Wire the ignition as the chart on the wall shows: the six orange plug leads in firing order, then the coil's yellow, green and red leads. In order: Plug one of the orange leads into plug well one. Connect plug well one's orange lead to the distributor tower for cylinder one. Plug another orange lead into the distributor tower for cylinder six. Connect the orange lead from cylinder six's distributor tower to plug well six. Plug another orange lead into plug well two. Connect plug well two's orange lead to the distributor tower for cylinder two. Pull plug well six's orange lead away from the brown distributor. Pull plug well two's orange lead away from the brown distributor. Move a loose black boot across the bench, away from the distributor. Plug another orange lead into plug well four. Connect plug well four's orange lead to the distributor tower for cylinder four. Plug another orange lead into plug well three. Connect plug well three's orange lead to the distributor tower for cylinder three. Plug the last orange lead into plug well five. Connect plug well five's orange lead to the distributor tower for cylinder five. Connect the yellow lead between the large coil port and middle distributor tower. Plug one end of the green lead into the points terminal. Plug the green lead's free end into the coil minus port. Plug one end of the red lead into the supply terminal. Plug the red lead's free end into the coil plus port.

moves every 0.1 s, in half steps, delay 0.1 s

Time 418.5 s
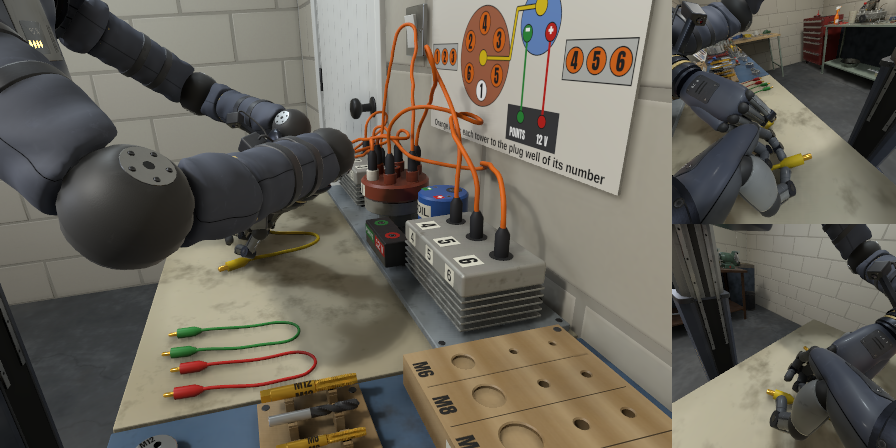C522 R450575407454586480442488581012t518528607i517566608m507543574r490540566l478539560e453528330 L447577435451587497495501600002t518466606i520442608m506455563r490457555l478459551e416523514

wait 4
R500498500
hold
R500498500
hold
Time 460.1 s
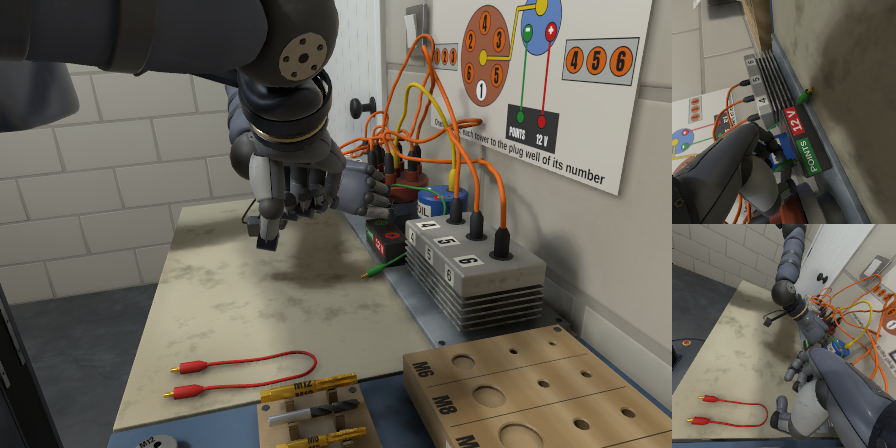C522 R478545351483598503514500599012t517528606i517566608m506544574r490540566l479539560e425483277 L511564418571547553440500580000t520465607i518444609m506454563r490457556l478458551e446506482

hold
L499508496
L501512494
L497512495
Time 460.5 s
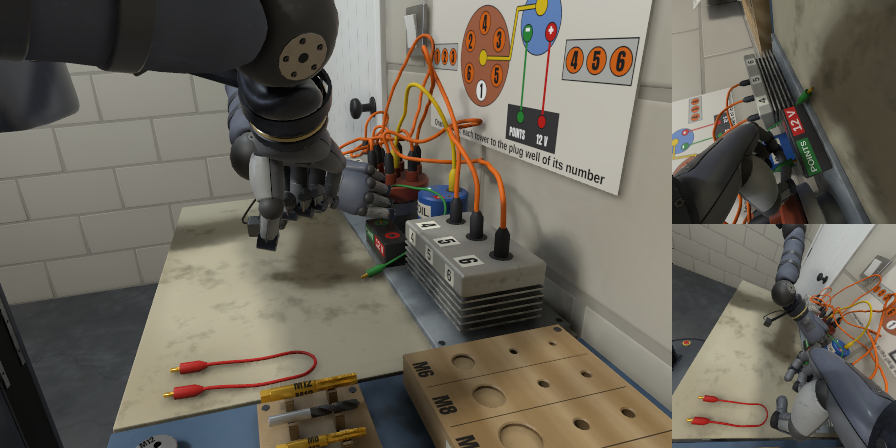C522 R477545351483598503514500599012t517528606i517566608m506544574r490540566l479539560e425483277 L511564417571546553440500580000t519465607i519445609m506454563r490457556l478458551e446506482

L497512497
L498512502
L497512503
L500512502
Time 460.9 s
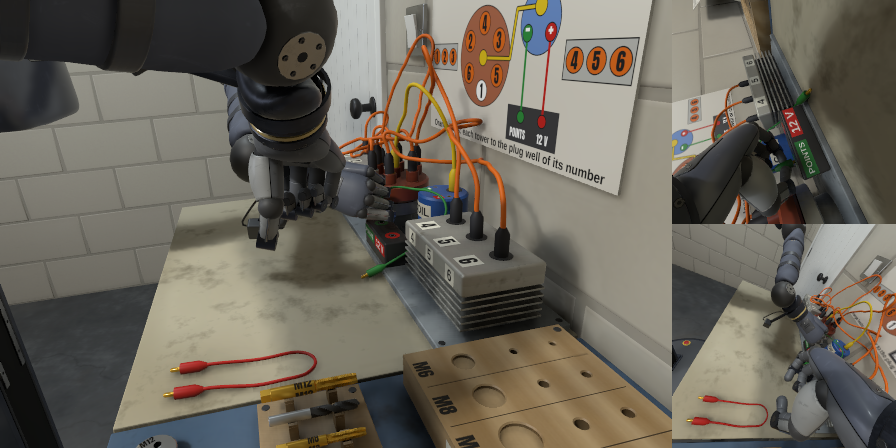C522 R477545351483598503514500599012t517528606i517566608m506544574r490540566l479539560e425483277 L511565417571546553441500580000t519465607i518444609m506454563r490457556l478458551e445506482

L502514502
L500516500
hold
L498514500
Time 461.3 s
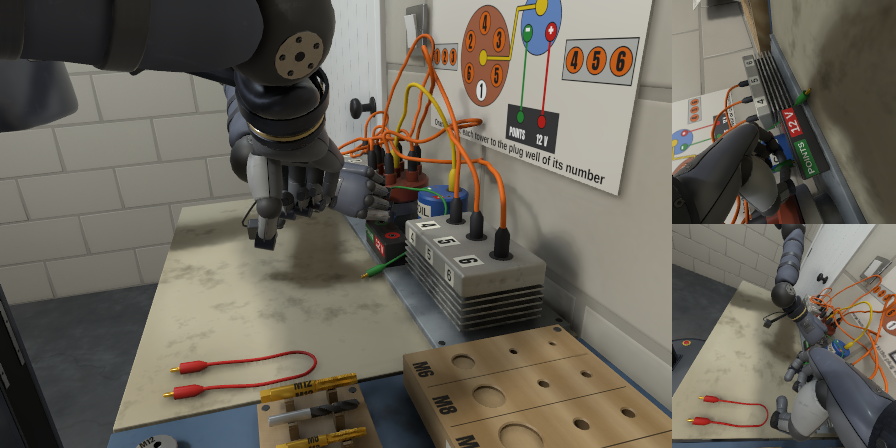C522 R477545351483598503514500599012t517528606i517566608m506544574r490540566l479539560e425483277 L511565417571547553440500580000t519464606i518444609m506454563r490457556l478458551e445507482

L496512499
hold
L498512502
hold
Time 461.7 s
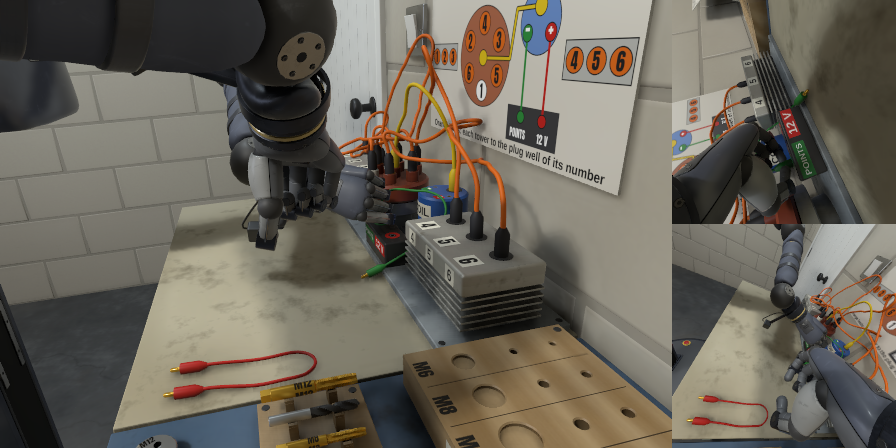C522 R477545351483598503514500599012t517528606i517566608m506544574r490540566l479539560e425483277 L511566417571546553441500580000t519464606i518444609m506454563r490457556l478458551e445507482

hold
L500506502t502488494i502512493
L500500502t500499500i500501500
L498500502t500502500i499499500
L496498499t499503500i497498499
